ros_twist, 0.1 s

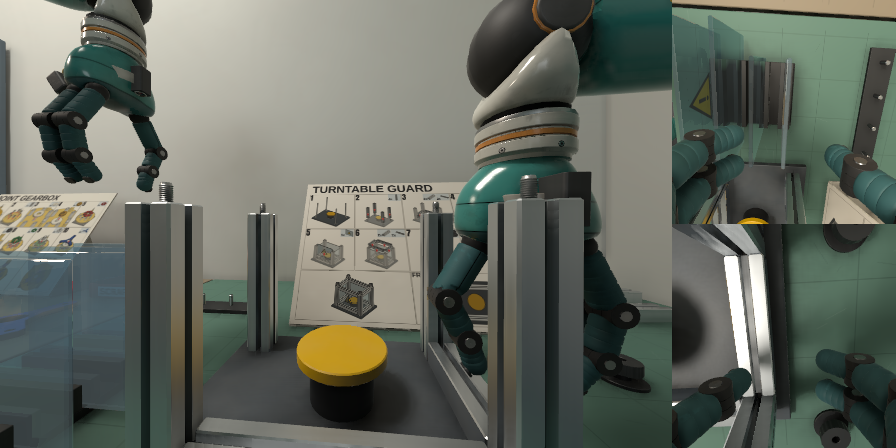R 376 -113 72, 2 0 -100, 0 -100 0, 44, tips 0 -31 145, 12 30 147, -12 30 146. L 448 315 236, 0 0 -100, 100 1 0, 56, tips 0 37 145, 12 -35 146, -12 -36 147. Base. Head 6 0. Camera 191 9 174, 100 10 0, 10 -100 0

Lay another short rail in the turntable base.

right_twist: {linear: {x: 0.003, y: -0.189, z: 0.015}, angular: {x: 0.00, y: 0.00, z: 0.00}}
right_gripper: {position: 0.044}
right_thumb: {thumb_x: 0.000, thumb_y: 0.000, thumb_z: 0.000}
right_index: {index_x: 0.000, index_y: 0.000, index_z: 0.000}
right_middle: {middle_x: 0.000, middle_y: 0.000, middle_z: 0.000}
left_twist: {linear: {x: 0.000, y: 0.000, z: 0.000}, angular: {x: 0.00, y: 0.00, z: 0.00}}
left_gripper: {position: 0.056}
left_thumb: {thumb_x: 0.000, thumb_y: 0.000, thumb_z: 0.000}
left_index: {index_x: 0.000, index_y: 0.000, index_z: 0.000}
left_middle: {middle_x: 0.000, middle_y: 0.000, middle_z: 0.000}
cmd_vel: {linear: {x: 0.000, y: 0.000}, angular: {z: 0.00}}
head: {pan: 0.00, tilt: 0.00}
